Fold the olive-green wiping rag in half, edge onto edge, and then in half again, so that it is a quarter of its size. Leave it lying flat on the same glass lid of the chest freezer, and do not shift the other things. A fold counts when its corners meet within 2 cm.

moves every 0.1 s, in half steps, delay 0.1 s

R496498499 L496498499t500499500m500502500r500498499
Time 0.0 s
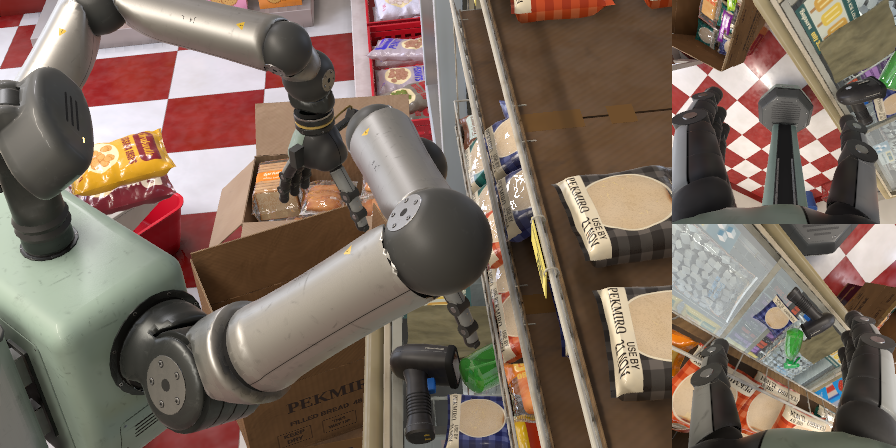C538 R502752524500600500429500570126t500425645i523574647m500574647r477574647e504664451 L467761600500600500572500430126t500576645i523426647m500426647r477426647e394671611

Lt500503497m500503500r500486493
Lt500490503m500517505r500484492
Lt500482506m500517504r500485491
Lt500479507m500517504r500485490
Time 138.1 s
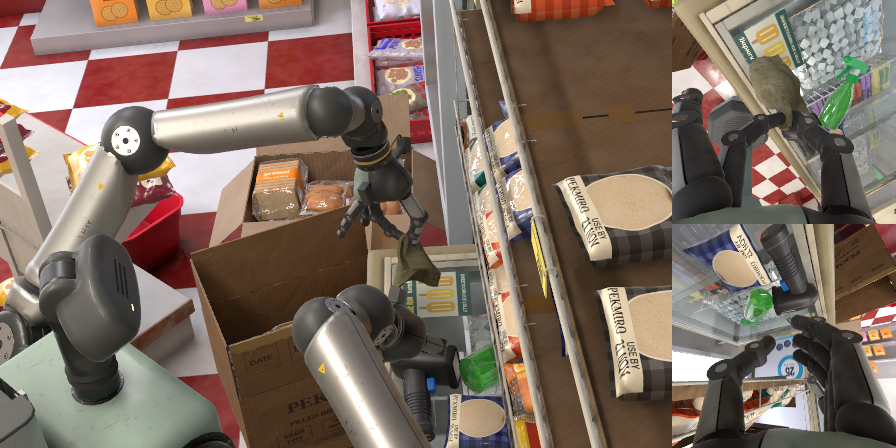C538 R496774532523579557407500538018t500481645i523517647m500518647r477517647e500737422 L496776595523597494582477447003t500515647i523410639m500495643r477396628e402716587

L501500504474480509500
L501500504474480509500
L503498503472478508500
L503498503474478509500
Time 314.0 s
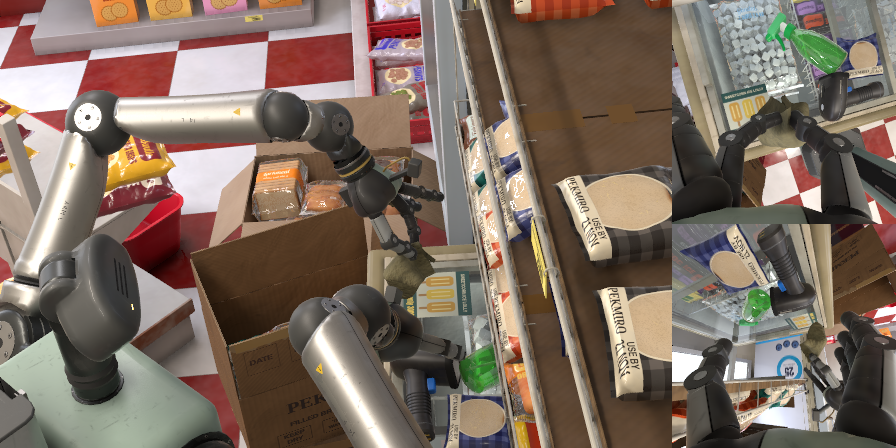C538 R495774532523579557407500537122t500429645i523569647m500569647r477569647e501737423 L498778592546586477461497408003t500513646i523395627m500492643r477396628e384719605

L497472497504534499500
L496478499502524498500
L496488501502512500500
hold
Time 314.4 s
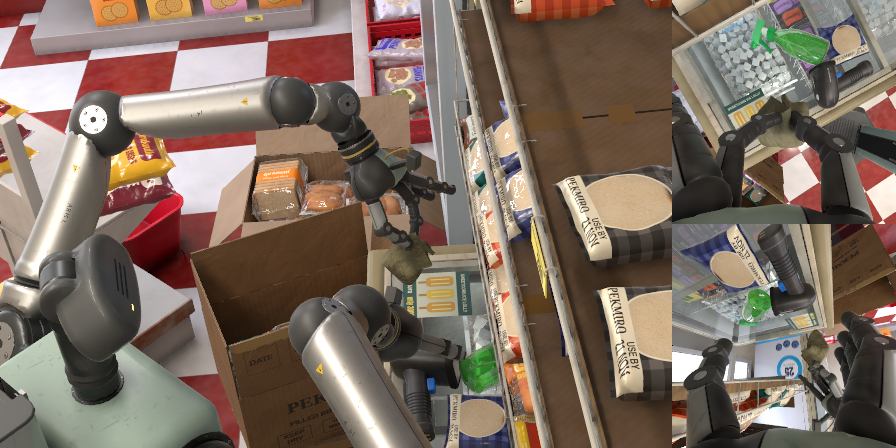C538 R495774532523579557407500537122t500429645i523569647m500569647r477569647e501737423 L498773592541586471442500418003t500513646i523395627m500492643r477396628e387717601

hold
L498498500
hold
hold
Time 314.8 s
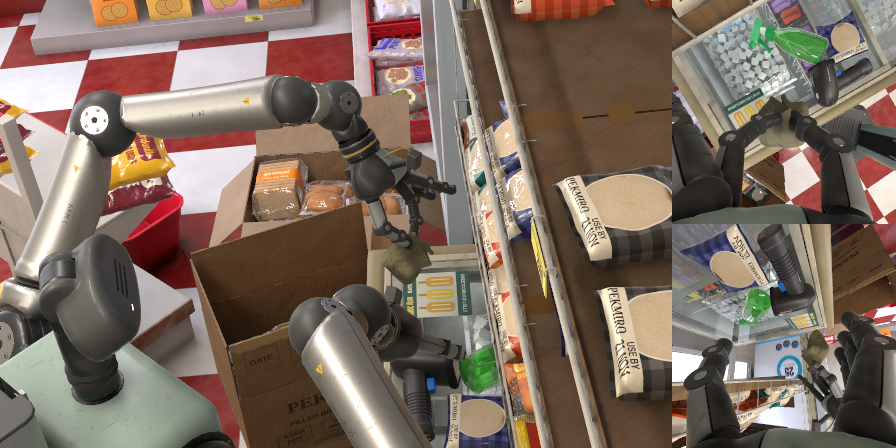C538 R495774532523579557407500537122t500429645i523569647m500569647r477569647e501737423 L498773592540587471442499419003t500513646i523395627m500492643r477396628e388717601

hold
hold
hold
hold
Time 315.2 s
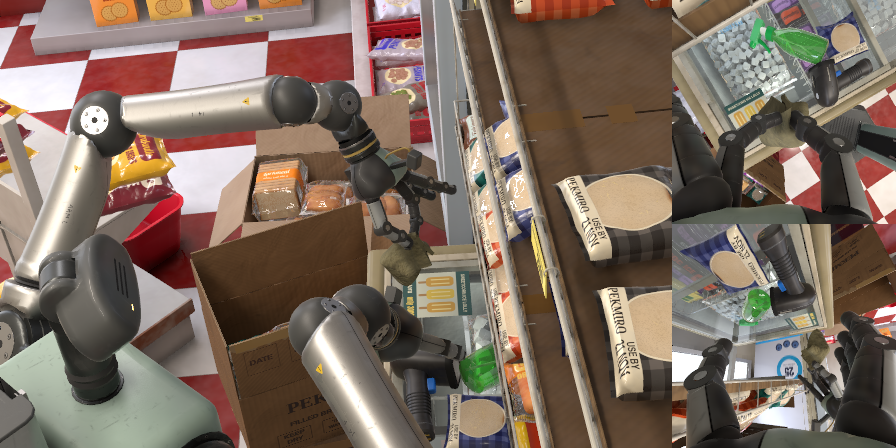C538 R495774532523579557407500537122t500429645i523569647m500569647r477569647e501737423 L498773592540587471442499419003t500513646i523395627m500492643r477396628e388717601

hold
hold
hold
hold
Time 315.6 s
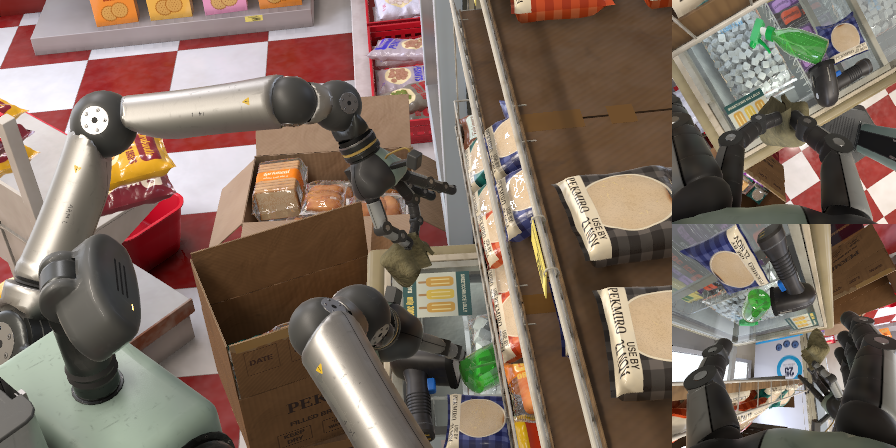C538 R495774532523579557407500537122t500429645i523569647m500569647r477569647e501737423 L498773592540587471442499419003t500513646i523395627m500492643r477396628e388717601

hold
hold
L494504501500484500500
L494508501500470500500
